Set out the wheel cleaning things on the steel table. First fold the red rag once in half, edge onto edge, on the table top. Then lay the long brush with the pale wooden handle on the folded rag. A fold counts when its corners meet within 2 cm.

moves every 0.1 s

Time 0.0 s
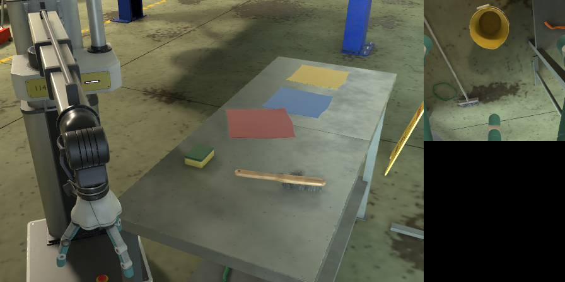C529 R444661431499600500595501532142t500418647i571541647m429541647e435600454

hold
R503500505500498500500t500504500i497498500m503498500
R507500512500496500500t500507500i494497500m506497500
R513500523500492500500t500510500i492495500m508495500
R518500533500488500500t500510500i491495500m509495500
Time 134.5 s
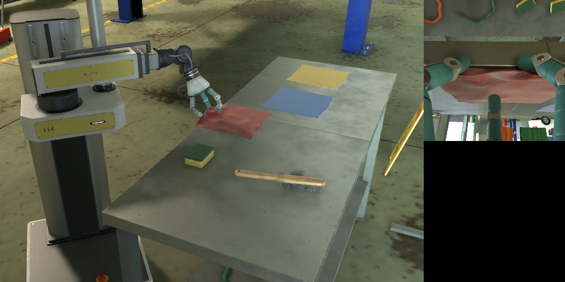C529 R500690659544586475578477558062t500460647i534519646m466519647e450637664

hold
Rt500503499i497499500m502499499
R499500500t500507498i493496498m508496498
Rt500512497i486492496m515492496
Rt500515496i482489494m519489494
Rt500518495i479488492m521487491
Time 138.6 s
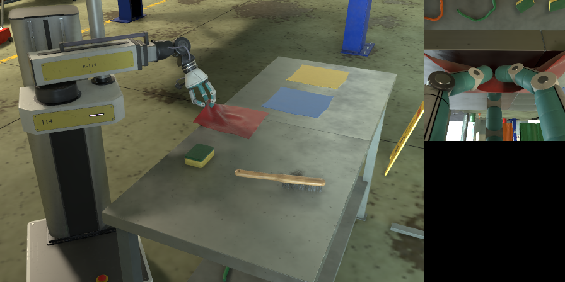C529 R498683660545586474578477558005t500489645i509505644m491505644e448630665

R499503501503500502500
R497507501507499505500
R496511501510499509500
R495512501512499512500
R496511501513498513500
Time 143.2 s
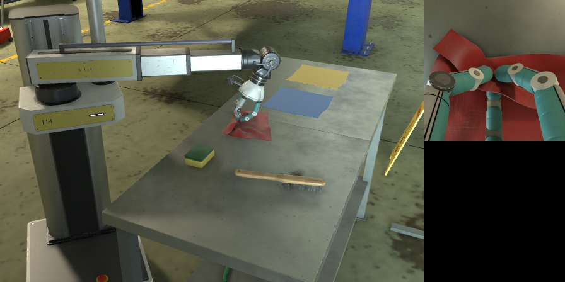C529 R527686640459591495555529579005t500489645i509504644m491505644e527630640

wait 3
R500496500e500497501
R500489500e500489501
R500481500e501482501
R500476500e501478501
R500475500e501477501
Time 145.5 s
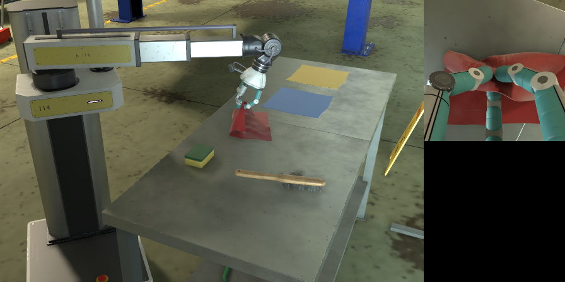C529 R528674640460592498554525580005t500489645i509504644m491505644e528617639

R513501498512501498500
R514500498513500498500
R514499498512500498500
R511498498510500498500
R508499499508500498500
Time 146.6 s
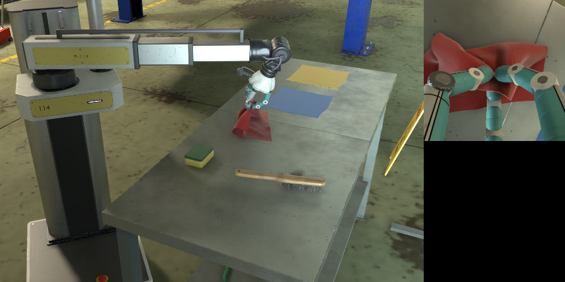C529 R536673639464591521555503583005t500489645i509504644m491505644e533617627

R486501495495499501500
R478501493491498502500
R473501492489497503500
R475500492490498502500
R482499494493499502500
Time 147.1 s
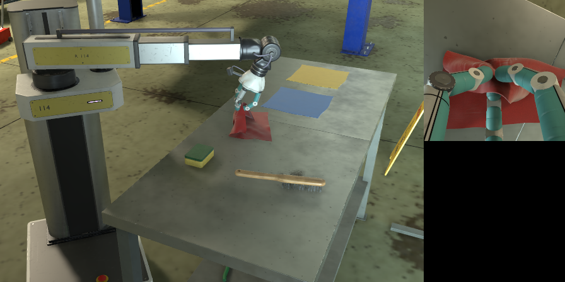C529 R525674636461592506552517584005t500489645i509504644m491505644e524617631

R491499497496499501500
hold
hold
R500500500
hold
R503500502
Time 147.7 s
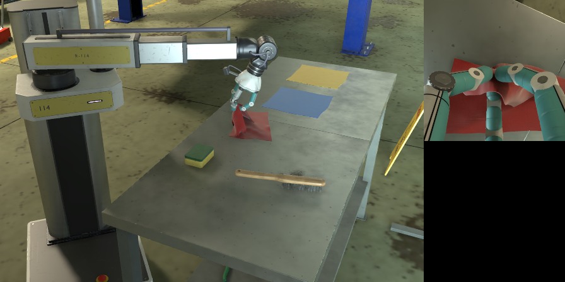C529 R523674635460591502551520583005t500489645i509504644m491505644e522617632

R507500505
R509500506
R509500506
R506500505
hold
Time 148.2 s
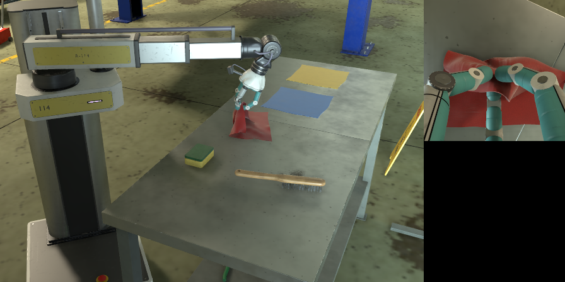C529 R527674637460591502551520583005t500489645i509504644m491505644e526617635

hold
hold
hold
R500505500e501506500
R500513500e501513500
R500518500e501518500
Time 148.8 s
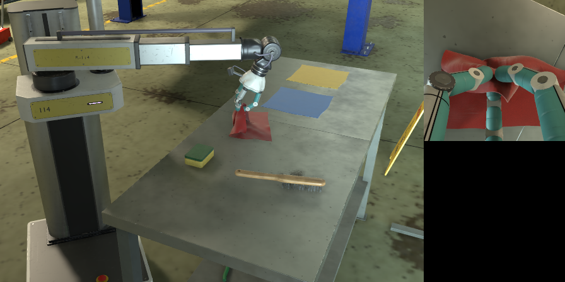C529 R527676638460591503551520583005t500489645i509504644m491505644e526620635

R500516500e501516500
R500509500e501509500
hold
hold
hold
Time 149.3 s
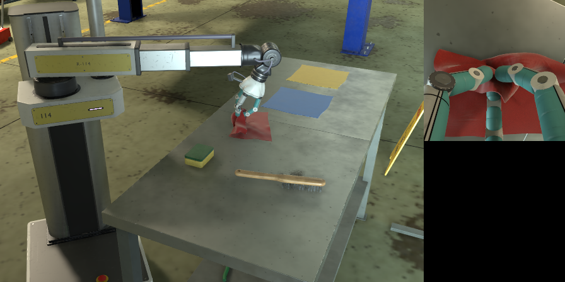C529 R527681638460591503551520583005t500489645i509504644m491505644e526624635

R505502498499500498500
R511504497498500494500
R519507496497500490500
R523508495496499488500
R521506496497499489500
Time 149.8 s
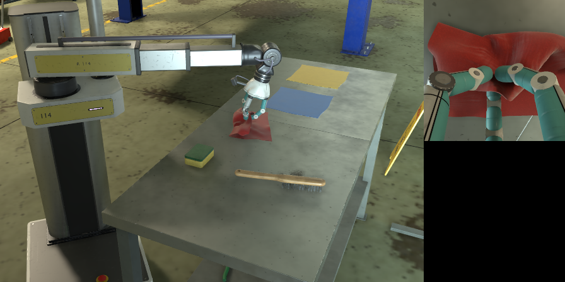C529 R536684636473596498553517583005t500489645i509504644m491505644e527624635

R516504497497500492500
R509502498498500495500
hold
hold
hold
hold
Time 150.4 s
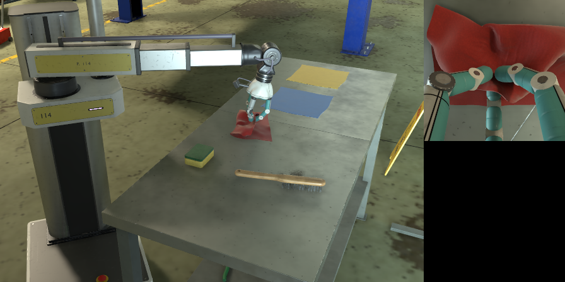C529 R539684635479598496554515583005t500489645i509504644m491505644e527624636

R503498499499500503500
R508497498498500506500
R515494497496500509500
R517492496494499512500
R516492496495499511500
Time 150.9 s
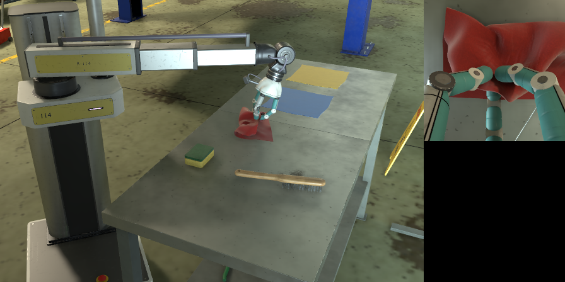C529 R545682633465593489550528582005t500489645i509504644m491505644e539624638

R512494497496500508500
R505495498
hold
hold
hold
hold
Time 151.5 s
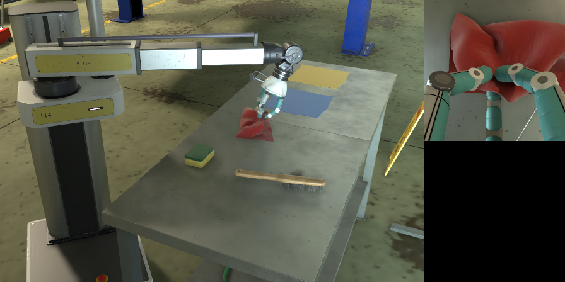C529 R547680633460591487549533581005t500489645i509504644m491505644e546624639

R501501502502500500500
R502502505505500499500
R503504508508500497500
R503504509509500496500
R503503509508500496500
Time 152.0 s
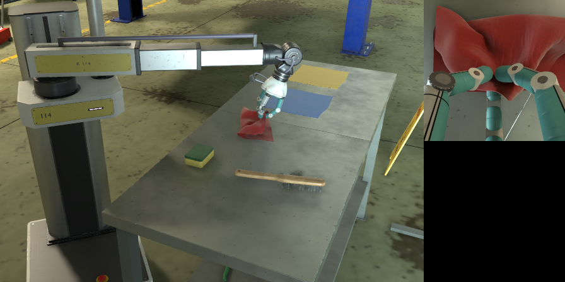C529 R548682636464593497550522584005t500489645i509504644m491505644e545624637

R502502507506500497500
hold
R500500501
hold
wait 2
R499500500497499500500
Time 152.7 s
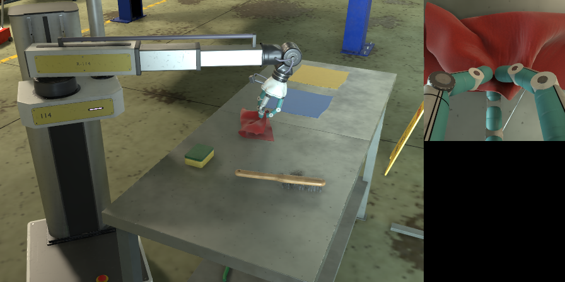C529 R549682638466594501550518585005t500489645i509504644m491505644e544624636

R498500499493499499500
R496499499488498499500
R495497498485497499500
R494495498483497498500
R494493498483497498500
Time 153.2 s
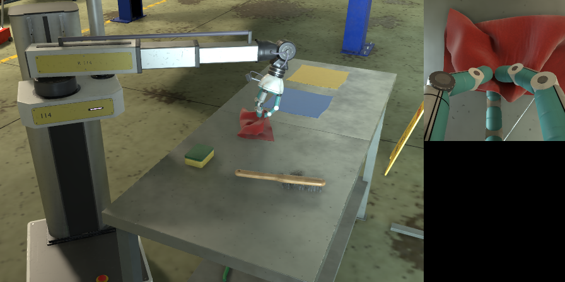C529 R546681636469592476547537580005t500489645i509504644m491505644e541624646

R494491498483497498500
R495490498483497499500
R495490498486497499500
R497492499490498499500
R498495499
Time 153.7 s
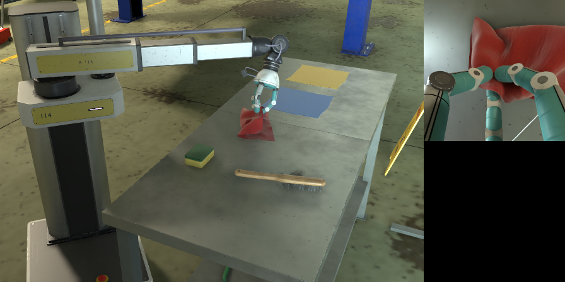C529 R544676635472584453545554571005t500489645i509504644m491505644e536624658

R499498500498500500500
hold
hold
hold
R500497500e500497500
R500492500e500492500
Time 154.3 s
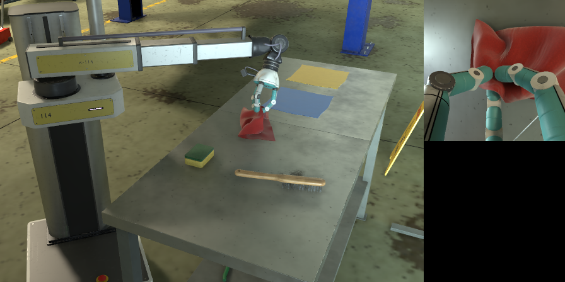C529 R544676635472584453545555571005t500489645i509504644m491505644e536624659

R500490500e500490500
R500493500e500493500
R500498500
hold
hold
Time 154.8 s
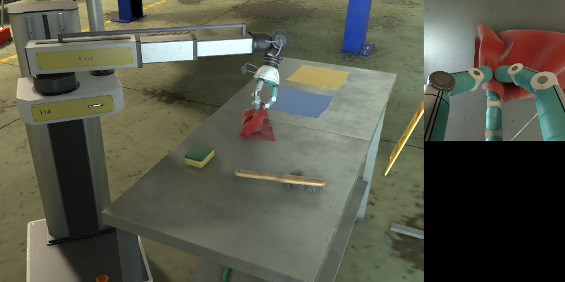C529 R544673635472584453545555571005t500489645i509504644m491505644e536621659

hold
hold
hold
R500496500e500496500
R500492500e500492500
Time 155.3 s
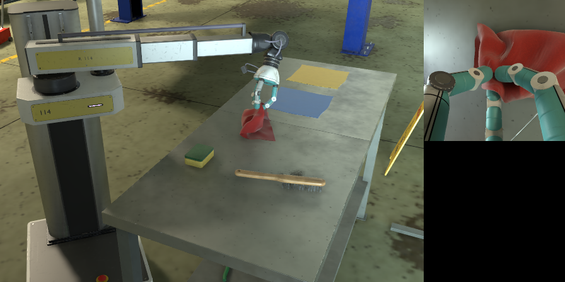C529 R544672635472584453545555571005t500489645i509504644m491505644e536621659

R500492500e500492499
hold
hold
hold
hold
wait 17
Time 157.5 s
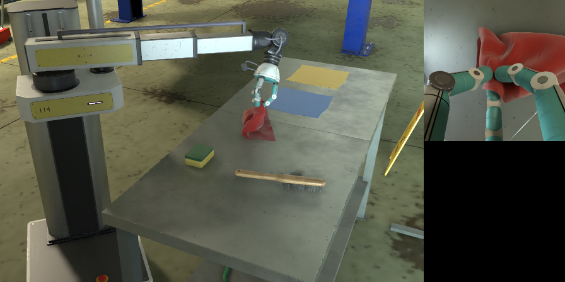C529 R544670635472584453545555571005t500489645i509504644m491505644e536619659

R494500501
R488500501500499500500
R480499502
R476500503
R473500504500499500500
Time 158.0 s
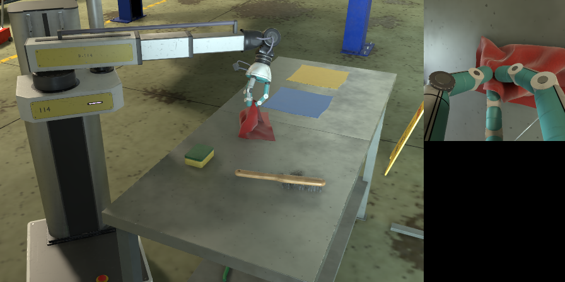C529 R537670636473584452544555571005t500489645i509504644m491505644e529619660

R474500504
R479500503
R485500502
R492500501
hold
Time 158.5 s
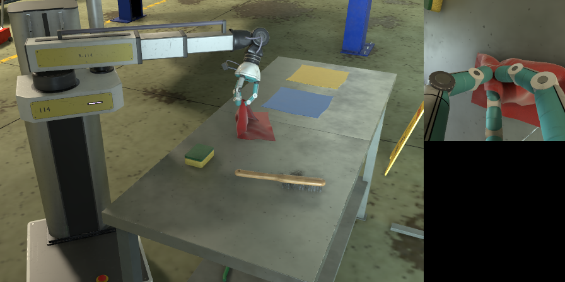C529 R527670637473584452544555571005t500489645i509504644m491505644e519619661

hold
hold
hold
hold
hold
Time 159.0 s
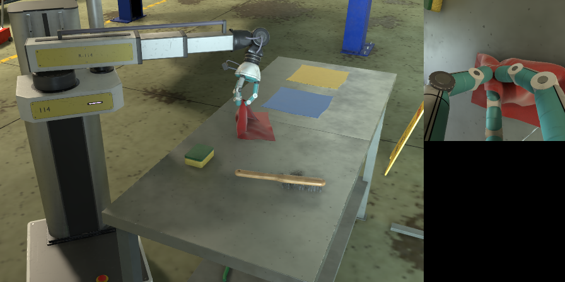C529 R527670637473584452544555571005t500489645i509504644m491505644e519619661

hold
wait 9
R505502499504500501500
R510505498508501502500
R515508497512502503500
R518509497515503503500
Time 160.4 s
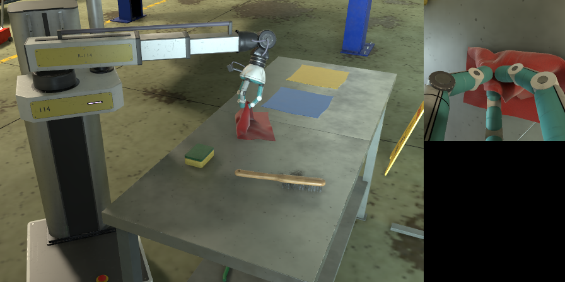C529 R532673637469588464543546577005t500489645i509504644m491505644e524619656

R520509497516503503500
R520507497517503502500
R518506497517503501500
R516504497516503501500
R513503498513503500500
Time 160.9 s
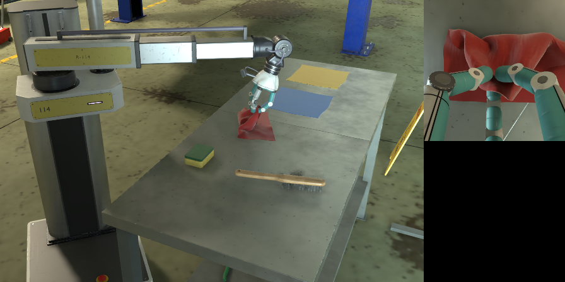C529 R541676636466593491546526585005t500489645i509504644m491505644e537619640

R509501498510502500500
R504500499506501500500
R502500500
hold
hold
R497500500497499499500
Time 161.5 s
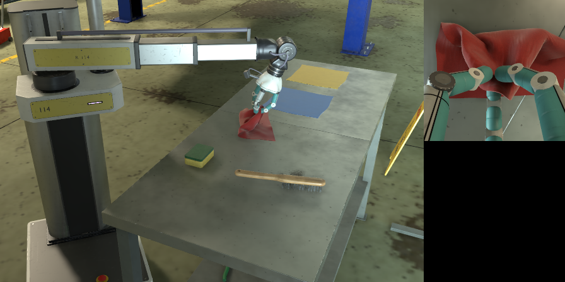C529 R543677636466594501548517586005t500489645i509504644m491505644e539619634

R495500501493499499500
R492499502489498499500
R491498502486498499500
R490496501484497498500
R491495502484497498500
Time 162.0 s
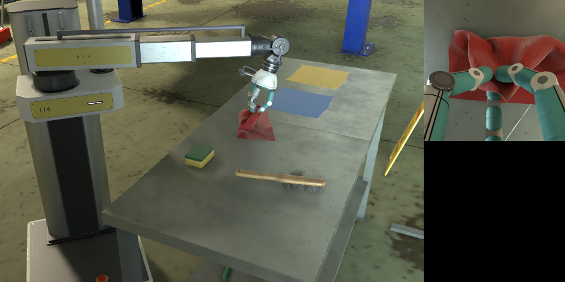C529 R540676636468593480546533582005t500489645i509504644m491505644e534619645

R492494501485497497500
R492493501485497496500
R492491501485497496500
R493489501485497496500
R493488500485497495500
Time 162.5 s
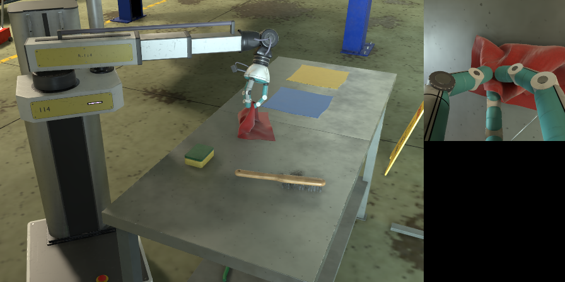C529 R536671636476585454544552573005t500489645i509504644m491505644e526619659

R493487500485497495500
R494485500485497495500
R495484500486497496500
R496486500488498497500
R497489500491498498500
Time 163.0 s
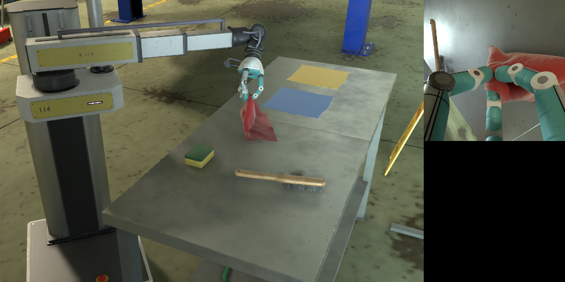C529 R533663635485573433546565560005t500489645i509504644m491505644e518619670

R499494500495499498500
hold
hold
R500500500
hold
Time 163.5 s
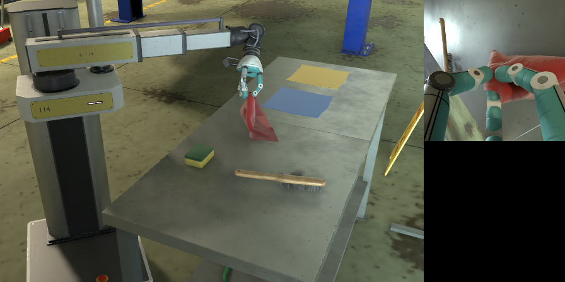C529 R533662635487570430546567558005t500489645i509504644m491505644e516619671

hold
hold
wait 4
R496503500502499497500
R492506500504498494500
R487510500506496490500
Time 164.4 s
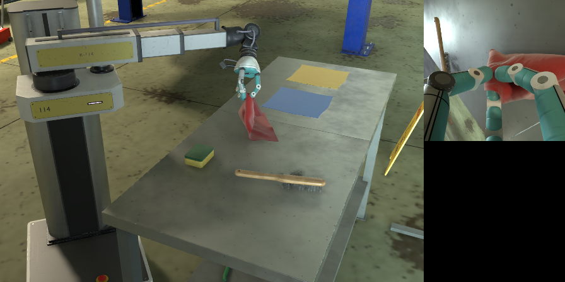C529 R531664635493573432549562561005t500489645i509504644m491505644e513619670

R485512501509495487500
R483512501510495486500
R484511501511495486500
R485510501511495487500
R485508501512495487500
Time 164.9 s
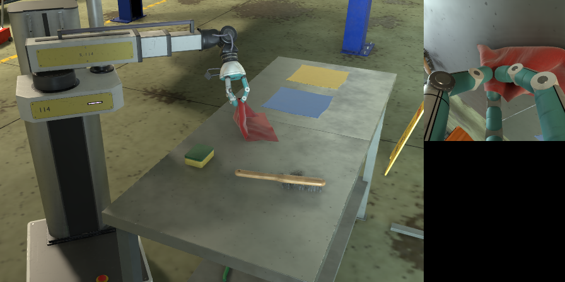C529 R524669636515582445555539574005t500489645i509504644m491505644e490619663

R486507501513495488500
R486506500513496489500
R487505500514496490500
R487503501514495490500
R488502500515495490500
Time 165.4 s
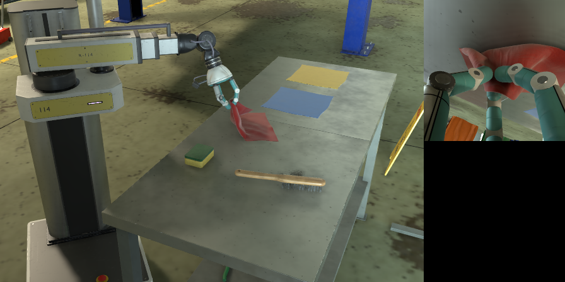C529 R517673638538588471552505585005t500489645i509504644m491505644e471619651

R489500500515496491500
R490499500516496492500
R490497501515496493500
R492497500512496495500
R495497500509497496500
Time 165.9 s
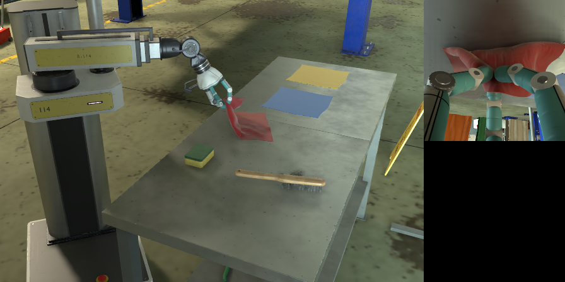C529 R513672638550586496545477586005t500489645i509504644m491505644e457619638

R498498500505498498500
hold
hold
hold
hold
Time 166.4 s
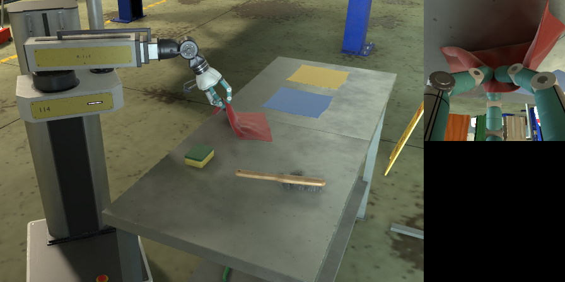C529 R512671638552586499544474586005t500489645i509504644m491505644e455619636

hold
hold
hold
hold
hold
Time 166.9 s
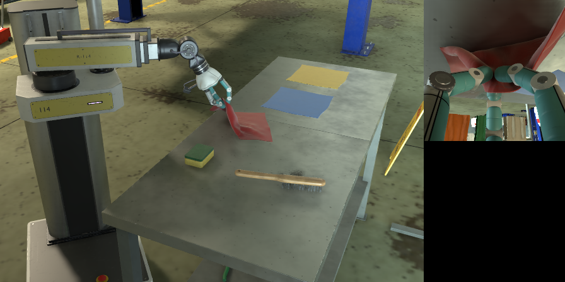C529 R512671638551586499544474586005t500489645i509504644m491505644e455619636

hold
hold
hold
hold
hold
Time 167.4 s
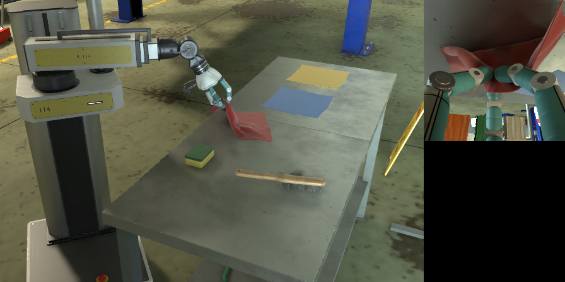C529 R512671638551586499544474586005t500489645i509504644m491505644e455619636

R500502500
R500508500e500508499
R500516500e500516499
R500523500e501521500
R500526500e502523500
